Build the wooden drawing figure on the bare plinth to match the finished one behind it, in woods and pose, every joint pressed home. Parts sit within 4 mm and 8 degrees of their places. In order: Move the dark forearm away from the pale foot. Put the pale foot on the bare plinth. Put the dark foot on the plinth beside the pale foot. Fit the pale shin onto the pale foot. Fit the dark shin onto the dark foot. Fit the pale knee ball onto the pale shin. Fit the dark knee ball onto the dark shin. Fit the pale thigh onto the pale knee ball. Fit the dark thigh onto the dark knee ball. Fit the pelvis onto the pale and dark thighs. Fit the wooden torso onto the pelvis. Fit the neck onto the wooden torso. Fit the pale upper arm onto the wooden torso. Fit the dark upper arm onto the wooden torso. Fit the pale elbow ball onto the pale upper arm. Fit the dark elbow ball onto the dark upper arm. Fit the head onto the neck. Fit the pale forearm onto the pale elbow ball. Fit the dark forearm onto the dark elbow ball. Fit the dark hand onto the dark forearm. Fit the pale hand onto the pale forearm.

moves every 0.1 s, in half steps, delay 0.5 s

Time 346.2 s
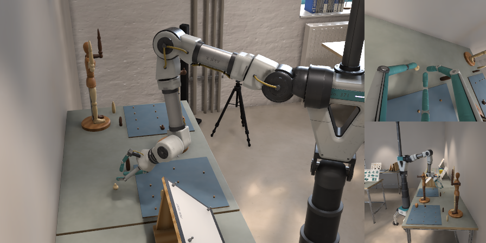C528 R441743598437566541541484590024t500466699i510506700m491506700e493610595

R498470498
hold
hold
hold
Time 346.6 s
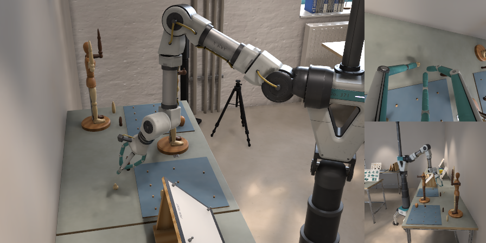C528 R442735598456585529537488592024t500466699i510506700m491506700e503587595

hold
hold
R502498502498502500500
R499498504496508503500
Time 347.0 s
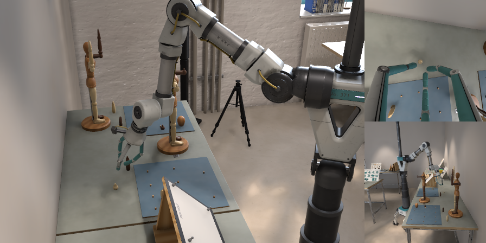C528 R442732597463590524537490593024t500466699i510506700m491506700e505582593

R493498507495516505500
R488496511491528508500
R482496514486538511500
R479496517483548516500
R476496521479558519500
R473496526476568521500e490524512
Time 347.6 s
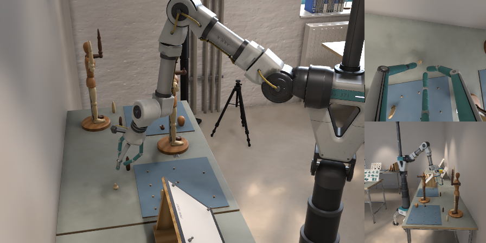C528 R441732598463590524539492592024t500466699i510506700m491506700e505582593

R471498528472578522500e490526510
R471498530470588524500e490528512
R472500532467596527500e489532517
R472502534463602530500e489532518
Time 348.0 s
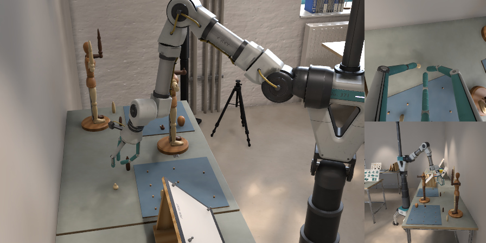C528 R438731600462589526560502580024t500466699i510506700m491506700e505583595

R475504536461608530500
R478508533459614531500
R482510532460618533500
R486514529460622533500
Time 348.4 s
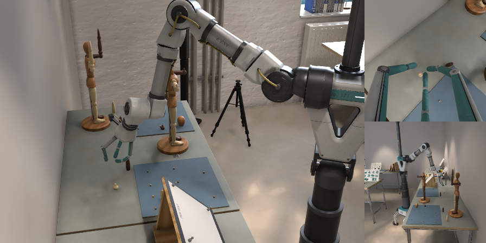C528 R432731606463589529588523542024t500466699i510506700m491506700e505586598

R491516524457626531500
R494518520457630531500
R499522515459630529500
R504526509460630526500
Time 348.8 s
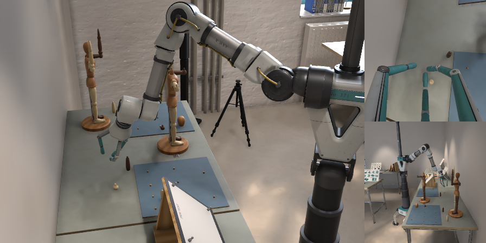C528 R427733613467589531583543465024t500466699i510506700m491506700e504592603

R507526503460628524500
R509526494462628522500e487544509
R510526488465624517500e488548511
R512526481466620515500e487548509
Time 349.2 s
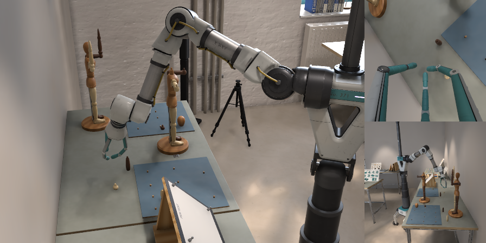C528 R426737616475592531525537411024t500466699i510506700m491506700e503597607

R514526477469616510500e487546505
R513524473471610508500e488542502
R512520469473604506500e488540500
R511518465476596503500e487540498
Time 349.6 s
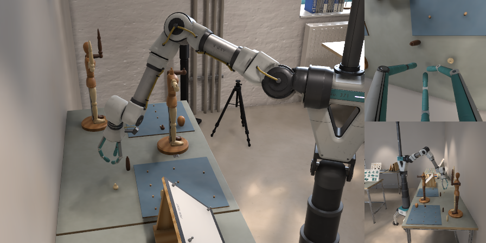C528 R427741616482595526459517411024t500466699i510506700m491506700e502601608

R511516465478586500500e489536498
R509512465482578500500e489534496
R510510467484568499500e487534497
R508508470485558497500
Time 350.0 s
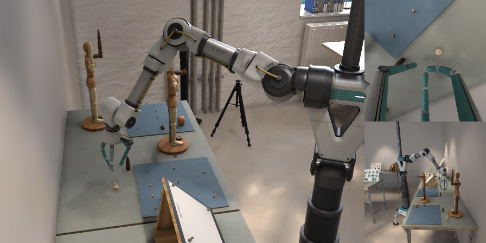C528 R430747611492598516407498463024t500466699i510506700m491506700e501608610

R507506474489546496500
R506502480491536498500
R505500485494526499500
R504498491
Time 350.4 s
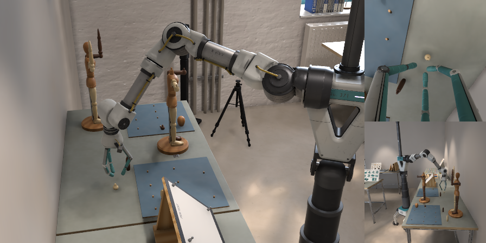C528 R431750605497600507400496507024t500466699i510506700m491506700e500611611

hold
R504498497500502498500
hold
hold
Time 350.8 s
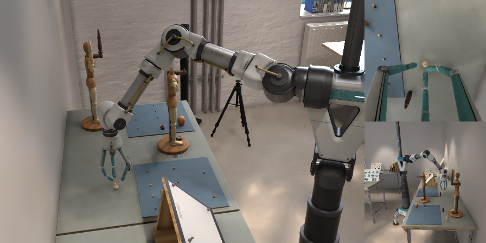C528 R432751600500600501406499535024t500466699i510506700m491506700e499613610

hold
hold
hold
hold
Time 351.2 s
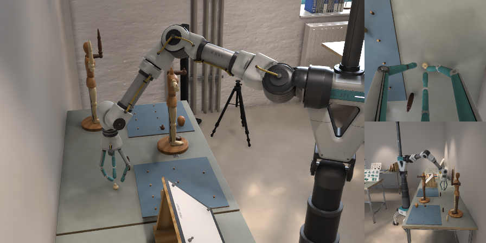C528 R432751600500600500408500538024t500466699i510506700m491506700e499614610

R504496499
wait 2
R504508499500500502500t500511500i509505500m490505500
R504518499
R505526497
R504528497
R504526499t500501500
R504524499
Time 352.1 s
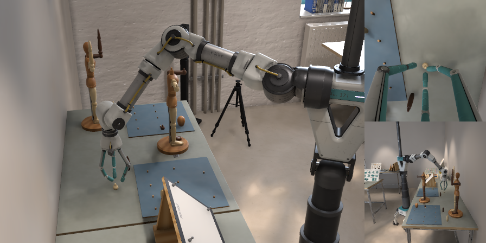C528 R432751600500600500407500538024t500467699i510506700m490506700e499614610

R504520499
R504518499
R504514499
R504512499
